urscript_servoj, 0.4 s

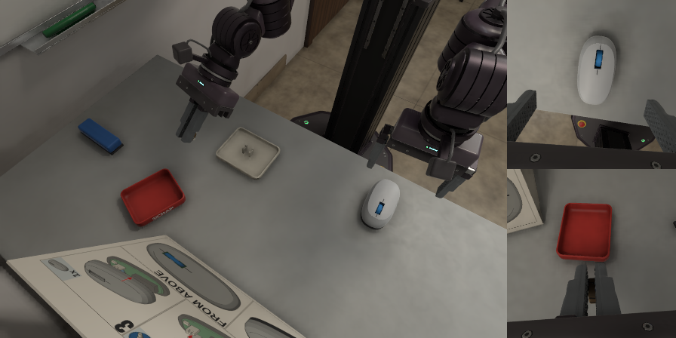R joints -1 -8 -21 82 29 -36 -6, 562 -86 113, 69 -5 -72, -7 -100 0, 7. L joints -15 0 4 110 17 -94 -7, 368 275 126, 0 0 -100, 23 -97 0, 110. Torso joints 872. Camera 749 275 595, -38 -37 -85, -68 73 -1
servoj([-0.0244, -0.1478, -0.3633, 1.4331, 0.5098, -0.6355, -0.1093]) # right
rq_move(239) # right
servoj([-0.2665, 0.0071, 0.0694, 1.9124, 0.2939, -1.6488, -0.1295]) # left
rq_move(1) # left
set_torso([0.872])

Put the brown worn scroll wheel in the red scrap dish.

servoj([0.1508, -0.1234, -0.3198, 1.2079, 0.3476, -0.6195, 0.0042]) # right
rq_move(255) # right
servoj([-0.2682, 0.0069, 0.0699, 1.9151, 0.2940, -1.6495, -0.1300]) # left
